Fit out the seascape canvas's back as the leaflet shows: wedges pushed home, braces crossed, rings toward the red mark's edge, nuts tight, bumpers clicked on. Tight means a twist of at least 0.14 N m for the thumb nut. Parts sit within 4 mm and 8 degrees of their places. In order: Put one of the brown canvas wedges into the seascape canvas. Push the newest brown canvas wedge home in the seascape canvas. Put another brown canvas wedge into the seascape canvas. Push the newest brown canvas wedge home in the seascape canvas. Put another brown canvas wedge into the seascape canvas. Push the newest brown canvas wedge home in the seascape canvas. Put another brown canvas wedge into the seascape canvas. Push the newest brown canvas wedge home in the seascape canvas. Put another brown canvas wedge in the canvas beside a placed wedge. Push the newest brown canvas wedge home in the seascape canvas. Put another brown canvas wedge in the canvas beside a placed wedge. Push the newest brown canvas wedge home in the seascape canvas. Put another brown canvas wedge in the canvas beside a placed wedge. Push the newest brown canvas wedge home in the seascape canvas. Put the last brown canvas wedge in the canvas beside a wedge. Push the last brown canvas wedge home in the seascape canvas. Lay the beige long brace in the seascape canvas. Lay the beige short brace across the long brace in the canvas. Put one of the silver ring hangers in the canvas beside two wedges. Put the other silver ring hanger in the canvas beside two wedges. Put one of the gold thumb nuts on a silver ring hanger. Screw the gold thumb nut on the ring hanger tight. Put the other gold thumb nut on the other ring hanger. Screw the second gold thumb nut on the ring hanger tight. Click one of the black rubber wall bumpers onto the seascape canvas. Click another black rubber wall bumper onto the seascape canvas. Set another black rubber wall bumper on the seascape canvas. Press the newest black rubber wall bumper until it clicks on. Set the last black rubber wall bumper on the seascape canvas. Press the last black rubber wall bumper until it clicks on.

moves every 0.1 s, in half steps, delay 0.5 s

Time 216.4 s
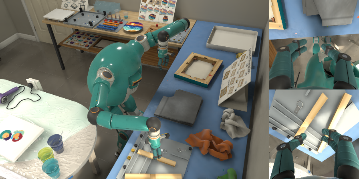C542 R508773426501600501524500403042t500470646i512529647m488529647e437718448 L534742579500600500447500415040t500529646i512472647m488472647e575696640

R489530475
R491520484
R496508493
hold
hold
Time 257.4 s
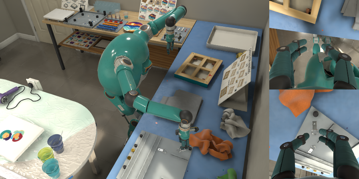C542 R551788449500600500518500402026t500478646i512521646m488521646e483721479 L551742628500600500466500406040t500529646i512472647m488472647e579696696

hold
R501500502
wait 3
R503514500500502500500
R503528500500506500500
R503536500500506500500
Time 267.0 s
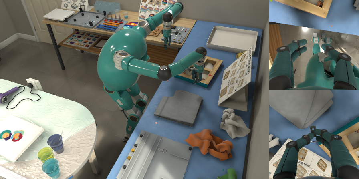C542 R593770571500600501466499594002t500491645i512507647m488512647e531718529 L548742646500600500467500406040t500529646i512472647m488472647e575696714

R523514564499566498500i500493497m500492497
R522520560499552498500t500510496
R520528557499538498500
R516532547500522497500t500509496i500494497m500493497
R513532536502510499500t500507497i500495498m500494498
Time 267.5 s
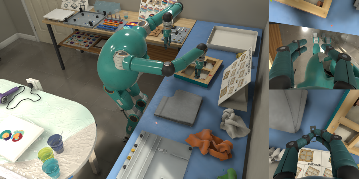C542 R598772585499600500518500598002t500491645i512507647m488512647e537718539 L548742646500600500467500406040t500529646i512472647m488472647e575696714

R509526526
R506518516
hold
R501502502
hold
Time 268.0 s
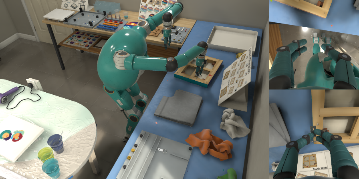C542 R603779600500600500554500584002t500491646i512507647m488512647e543721554 L548742646500600500467500406040t500529646i512472647m488472647e575696714

hold
R500506500
R500514500502500499500
R500522500502498499500
R500524497502498499500
R502518499
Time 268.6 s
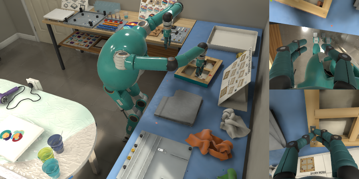C542 R604782603500600500554500584002t500491646i512507647m488512647e544724558 L548742646500600500467500406040t500529646i512472647m488472647e575696714

R502508499
hold
hold
hold
R502502499501500502500
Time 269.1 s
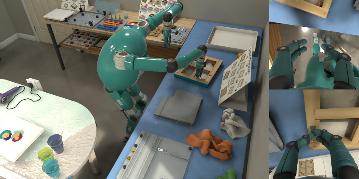C542 R604787603501600501553498585002t500491646i512507647m488512647e544726557 L548742646500600500467500406040t500529646i512472647m488472647e575696714

R503504500
R503506500
R503506497502500499500
R502506499
R500508500
R500510500
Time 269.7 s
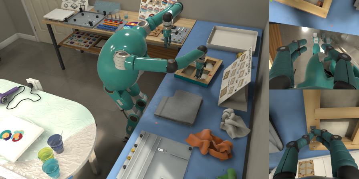C542 R604788603501600502553498585002t500491646i512507647m488512647e544727557 L548742646500600500467500406040t500529646i512472647m488472647e575696714

R500510500
R500508500
R500506500
R500504500
hold
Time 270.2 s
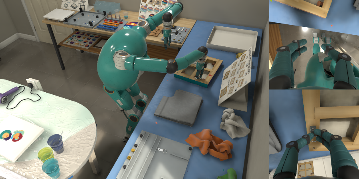C542 R605790603501600503553497585002t500491646i512507647m488512647e544728557 L548742646500600500467500406040t500529646i512472647m488472647e575696714

hold
Rt500506497i500497498m500495498
Rt500499499i500502499m500499499
Rt500492500i500508500m500504500
Rt500490500i500510500m500506500
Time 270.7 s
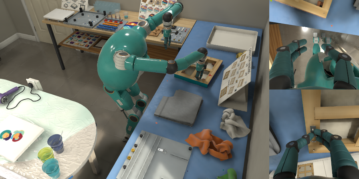C542 R605792603501600503553497585002t500491646i512507647m488512647e544729557 L548742646500600500467500406040t500529646i512472647m488472647e575696714

hold
hold
hold
hold
hold
hold
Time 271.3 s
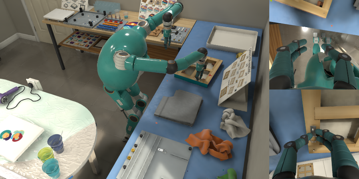C542 R605792603501600503553497585012t500485645i512513646m488515647e544729557 L548742646500600500467500406040t500529646i512472647m488472647e575696714

R500498500
hold
R500490500
R500478500
R498464494
R493456482501498502500
R486454465
R476460444500498500500
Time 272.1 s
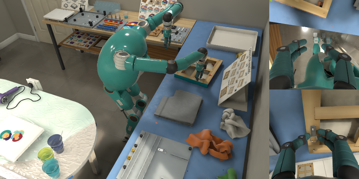C542 R605791603501600503553497585020t500481645i512517646m488518647e544729557 L548742646500600500467500406040t500529646i512472647m488472647e575696714

R468470425498498501500
R462482412500496503500
R459490406501496502500
R457492403500496500500
R457492403
